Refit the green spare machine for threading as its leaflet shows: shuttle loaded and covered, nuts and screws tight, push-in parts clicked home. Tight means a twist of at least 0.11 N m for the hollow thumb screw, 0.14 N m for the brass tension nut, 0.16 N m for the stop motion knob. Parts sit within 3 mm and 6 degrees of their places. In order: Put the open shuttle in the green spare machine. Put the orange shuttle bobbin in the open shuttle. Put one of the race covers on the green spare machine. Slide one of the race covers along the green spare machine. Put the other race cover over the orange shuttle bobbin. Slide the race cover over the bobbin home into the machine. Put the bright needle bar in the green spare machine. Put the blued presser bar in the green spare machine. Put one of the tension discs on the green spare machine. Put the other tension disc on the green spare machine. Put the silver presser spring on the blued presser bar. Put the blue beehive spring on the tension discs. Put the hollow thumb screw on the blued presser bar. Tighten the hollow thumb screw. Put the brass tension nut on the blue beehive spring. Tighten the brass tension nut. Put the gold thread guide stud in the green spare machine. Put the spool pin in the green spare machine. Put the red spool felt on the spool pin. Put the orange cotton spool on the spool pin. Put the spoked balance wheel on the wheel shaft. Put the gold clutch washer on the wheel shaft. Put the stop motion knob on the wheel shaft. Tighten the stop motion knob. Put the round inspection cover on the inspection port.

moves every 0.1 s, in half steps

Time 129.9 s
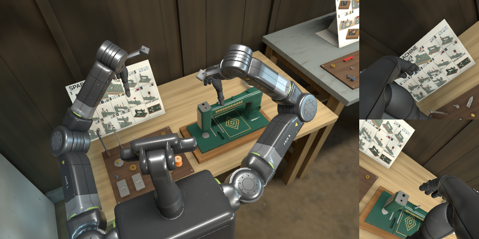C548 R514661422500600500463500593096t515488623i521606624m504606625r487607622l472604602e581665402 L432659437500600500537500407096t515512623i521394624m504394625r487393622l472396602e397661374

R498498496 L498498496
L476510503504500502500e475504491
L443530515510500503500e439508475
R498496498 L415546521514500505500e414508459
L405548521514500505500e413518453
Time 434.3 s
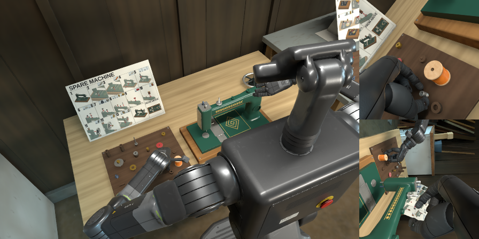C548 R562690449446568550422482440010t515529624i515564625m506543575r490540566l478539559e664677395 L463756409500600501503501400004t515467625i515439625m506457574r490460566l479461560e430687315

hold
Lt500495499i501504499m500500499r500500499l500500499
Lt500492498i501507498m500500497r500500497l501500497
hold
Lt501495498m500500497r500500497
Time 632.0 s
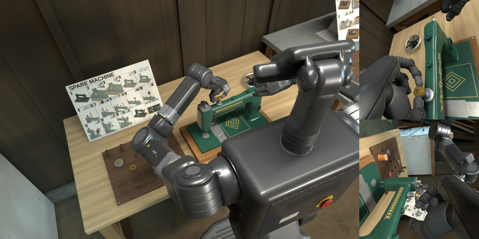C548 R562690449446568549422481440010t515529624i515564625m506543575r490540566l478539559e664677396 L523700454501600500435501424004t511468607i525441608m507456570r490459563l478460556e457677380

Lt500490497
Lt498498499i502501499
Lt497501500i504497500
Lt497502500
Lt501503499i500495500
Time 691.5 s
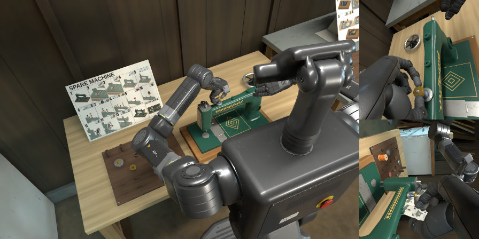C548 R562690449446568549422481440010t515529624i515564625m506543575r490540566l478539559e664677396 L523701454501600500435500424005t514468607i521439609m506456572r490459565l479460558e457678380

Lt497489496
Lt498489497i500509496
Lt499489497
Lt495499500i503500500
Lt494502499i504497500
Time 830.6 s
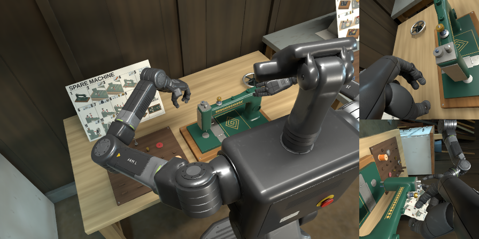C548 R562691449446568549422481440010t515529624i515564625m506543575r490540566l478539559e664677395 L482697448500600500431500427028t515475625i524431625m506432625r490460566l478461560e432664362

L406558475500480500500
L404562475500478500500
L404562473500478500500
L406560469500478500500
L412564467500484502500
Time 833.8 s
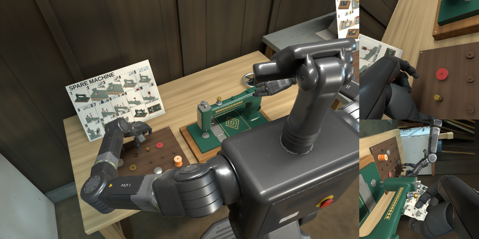C548 R562690449446568549422482440010t515529624i515564625m506543575r490540566l478539559e664677395 L437740433500600500449500414049t515499624i515412624m506456574r490460566l478461560e426676337

Lt500489489i501510485
Lt501488484i501510486
Lt501490486i502510490
Lt501489492i501510496
Lt501489497
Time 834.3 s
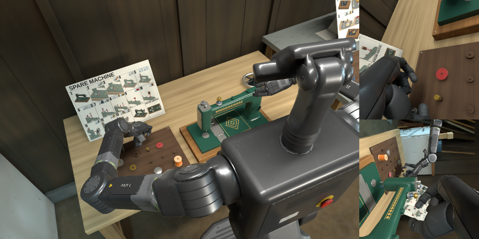C548 R562690449446568549422482440010t515529624i515564625m506543575r490540566l478539559e664677395 L437740433500600500449500414026t516483607i517426608m506456574r490460566l478461560e426676337

Lt501489499i500505500
Li501505500
Lt500502499i501504499m500500499l501500499
Lt499506500i500502500m499500500l501500500
Lt500501500i500501500
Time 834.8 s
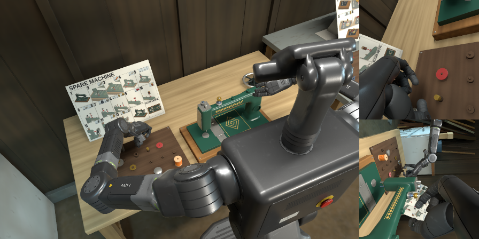C548 R562690449446568549422482440010t515529624i515564625m506543575r490540566l478539559e664677395 L437740433500600500449500414016t517476606i518434607m506456574r490460566l479461559e426676337

Lm500500501
Lt501496500
Lt500497499i500504499m501500500
Lt500492498i501509497m500500497r500500498l500500498
L500500498t500499500i500501500m500500499r500499500l500499500
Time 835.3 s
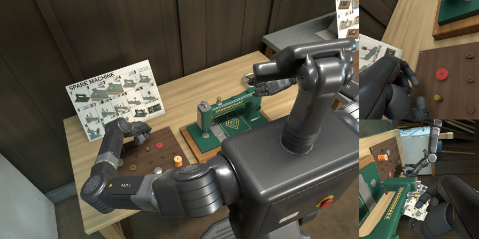C548 R562690449446568549422482440010t515529624i515564625m506543575r490540566l478539559e664677395 L437740433500600500449500414007t517470605i518439606m506457573r490460565l479461559e426676337

L500512500i499497501m500500501r500500501
L500528500m500500502r500500501l500500501
L500536500
L498536498i500499500
L500534500
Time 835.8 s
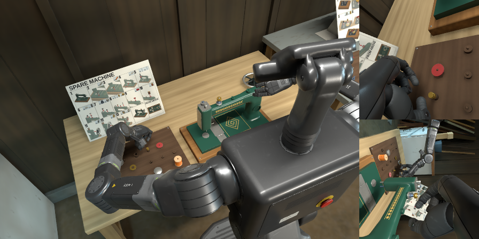C548 R562690449446568549422482440010t515529624i515564625m506543575r490540566l478539559e664677395 L436748433500600500449500414012t517472606i517434608m506457574r490460566l479461560e428679339

L500532500
L500520500
hold
hold
hold
L502502496
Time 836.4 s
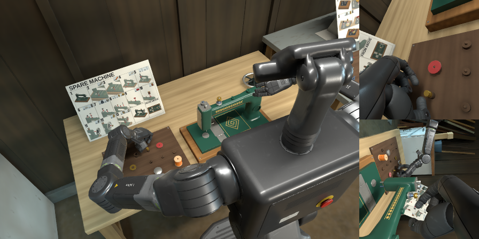C548 R562690449446568549422482440010t515529624i515564625m506543575r490540566l478539559e664677395 L437752433500600500449500414012t517472606i518434608m506457574r490460566l479461560e430682340

L504508494
L504510494
L502510496
L502512498
L502516498
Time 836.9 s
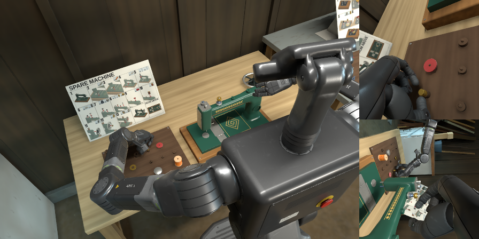C548 R562690449446568549422482440010t515529624i515564625m506543575r490540566l478539559e664677395 L437755432500600500449500414012t517472606i518434608m506457574r490460566l479461560e431683339

L502518498
L500518498
hold
L500502500
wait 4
L500498500
hold
hold
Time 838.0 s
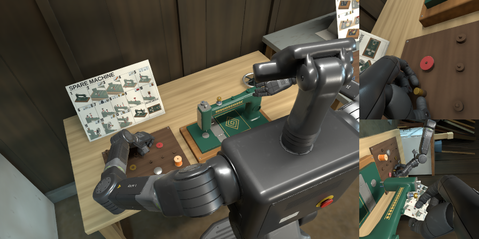C548 R562690449446568549422482440010t515529624i515564625m506543575r490540566l478539559e664677395 L437758433500600500449500414012t517472606i518434608m506457574r490460566l479461560e432684340

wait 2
L500498500t500498500i500502500
Lt500495500i500505500
hold
Li500505500
Lt500498500i500505500
Li500505500
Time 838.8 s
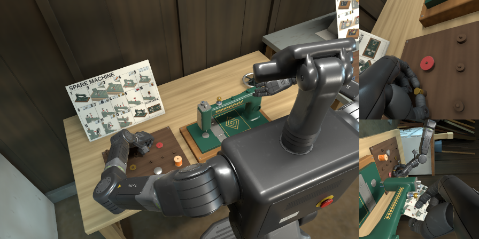C548 R562690449446568549422482440010t515529624i515564625m506543575r490540566l478539559e664677395 L437758433500600500449500414004t517468606i518440608m506457574r490460566l479461560e432684340

Lt500498500i500505500
Lt500499500i500501500
Lt501499499i501502499m500500499r500500499l500500499
Lt501497498i501504497m500500497r500500497l500500497
Ll501500497
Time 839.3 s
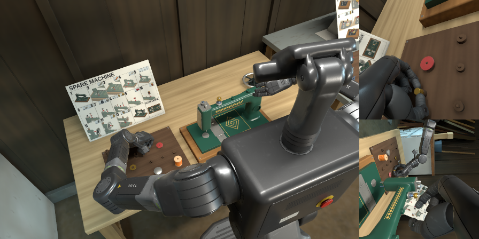C548 R562690449446568549422482440010t515529624i515564625m506543575r490540566l478539559e664677395 L437758433500600500449500414002t518467606i519443608m506457574r490460565l479461559e432684340

Lt500495498i500505497m500500497r500500497
Li501505498m500500497r500500497l501499497
Lt500496499m500500497
Lm500500497r500500497
Lm500500497r500500497l500500498
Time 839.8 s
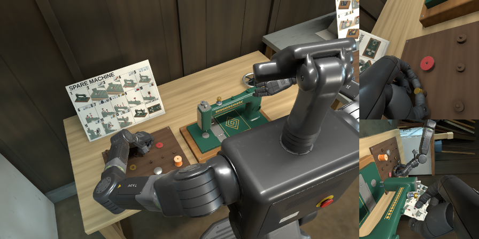C548 R562690449446568549422481440010t515529624i515564625m506543575r490540566l478539559e664677395 L437758433500600500449500414001t518466606i519443608m507457568r490460560l479460554e432684340

hold
Lm500500497r500499498l500500498
L500494498
L500490498
L500486498m500499498r500499499l500499499
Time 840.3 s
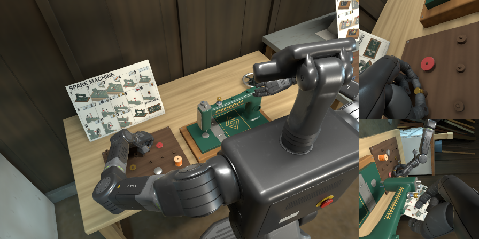C548 R562690449446568549422481440010t515529624i515564625m506543575r490540566l478539559e664677395 L437757433500600500449500414001t518466606i519443608m507456565r490459558l479460552e432684340

L500484498
L500482500e492486498
L500480500m500499499r499499499l500499499
L500478500
L502480498
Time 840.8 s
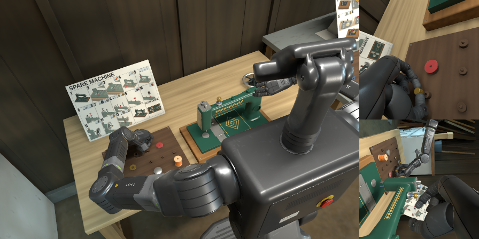C548 R562690449446568549422482440010t515529624i515564625m506543575r490540566l478539559e664676395 L437753433500600500449500414001t518466606i519443608m507455563r490458556l478458551e430681339

L500486498
hold
hold
hold
L504476502
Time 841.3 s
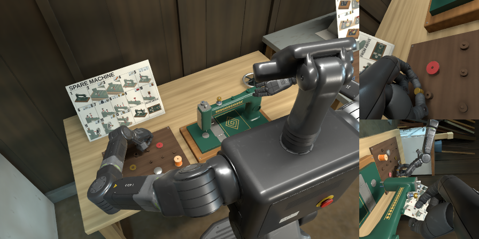C548 R562690449446568549422481440010t515529624i515564625m506543575r490540566l478539559e664676395 L437751432500600500449500414002t518466606i519443608m507455562r490458556l478458551e429681339

L508454504
L508440506
L508444506
L517446511
L527448517500502500500
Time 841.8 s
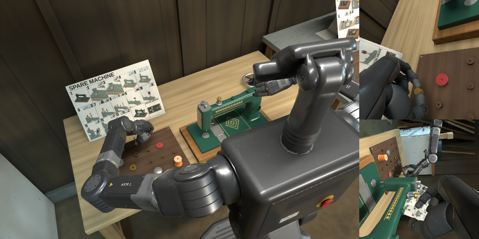C548 R562690449446568549422482440010t515529624i515564625m506543575r490540566l478539559e664676395 L441737435500600500449500414002t518466606i519443608m507455562r490458556l478458551e427676338

L535446518500504500500
L535448516
L533446514500502498500
L531446514500502498500
L531446514500504498500e497480518
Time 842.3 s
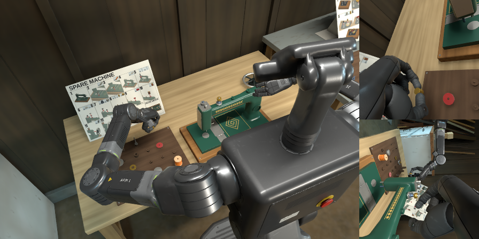C548 R562690449446568549422482440010t515529624i515564625m506543575r490540566l478539559e664676395 L449724439500600500447500415002t518466606i519443608m507455562r490458556l478458551e426673342

L533446516502504500500
L535446516
L535448514500502500500
L533446514500504500500
L533446512
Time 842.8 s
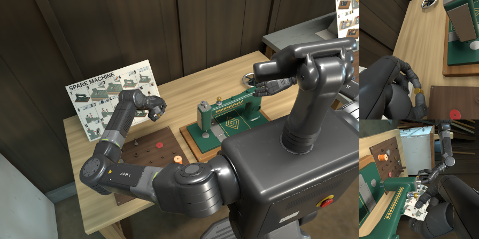C548 R562690449446568549422481440010t515529624i515564625m506543575r490540566l478539559e664676395 L457712443500600501445501417002t518466606i519443608m507455562r490458556l478458551e426668348

L533446512
L535448514500502498500
L547458515
L559470519
L563476519
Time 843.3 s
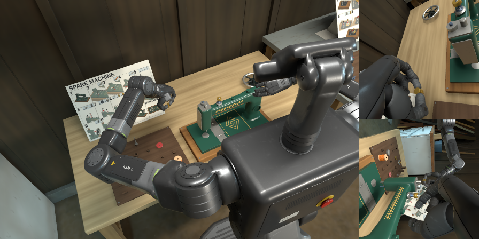C548 R562690449446568549422482440010t515529624i515564625m506543575r490540566l478539559e664676395 L468701447501600501444501417002t518466606i519443608m507455562r490458556l478458551e428666355

L565476518
L565474518e520488539
L565474518
L563476519
L563478519
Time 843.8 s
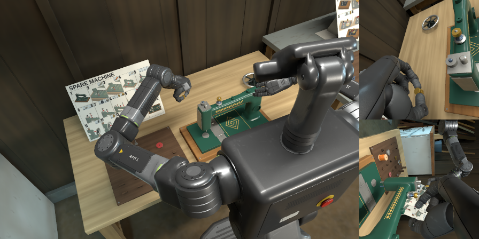C548 R562690449446568549422481440010t515529624i515564625m506543575r490540566l478539559e664676395 L487695453501600501444501417002t518466606i519443608m507455562r490458556l478458551e434663366

L565476520502500500500
L565474520
L563474517
L561476517
L561488511
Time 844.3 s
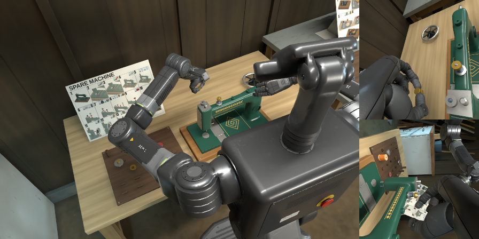C548 R562691449446568549422481440010t515529624i515564625m506543575r490540566l478539559e664676395 L504689459501600501444502417002t518466606i519443608m507455562r490458556l478458551e443661376

L560500507
L560504505
L560506505
L560506505
L560506505e537496526
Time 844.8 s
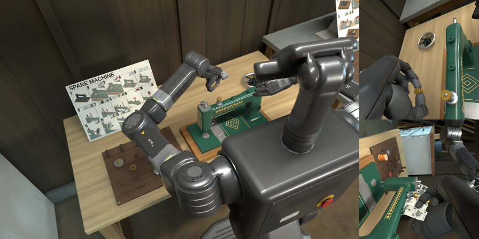C548 R562691449446568549422481440010t515529624i515564625m506543575r490540566l478539559e664676395 L520691461501600501444502417002t518466606i519443608m507455562r490458556l478458551e453662384

L560506505
L560504503
L560506503
L558506501
L540514500
